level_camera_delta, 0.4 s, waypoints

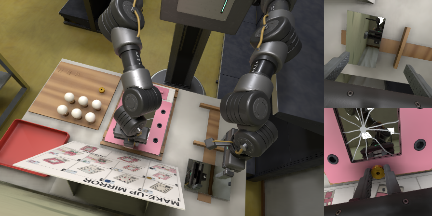R -40 721 236, 0 100 0, 98 0 -18, 24. L 261 620 157, -1 100 0, 27 0 96, 110. Base. Camera 767, 9 88 47, 100 -10 0

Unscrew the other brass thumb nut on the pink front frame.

R499500498500399500476 L500501499 B500500500
